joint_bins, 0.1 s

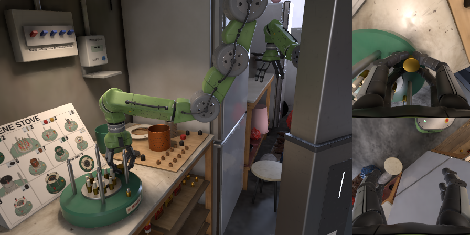R joints 14 -20 85 53 108 162 3, 466 -294 271, 0 0 -100, 0 100 0, 126, tips 18 -74 147, 18 74 147, -18 74 147, -18 -74 147. L joints 66 13 3 85 135 127 161, 255 588 68, 0 0 -100, 4 -100 0, 5, tips 20 9 145, 18 -12 146, -18 -13 146, -18 14 146. Torso joints 803. Base. Camera -591 726 542, 87 -37 -33, -41 -91 -4

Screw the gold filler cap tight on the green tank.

128 128 128 128 128 128 128 255 128 128 128 128 128 128 128 128 128 128 128 128 128 128 129 127 128 128 113 0 128 128 128 128 128 128 128 128 128 128 128 128 128 128 128 128
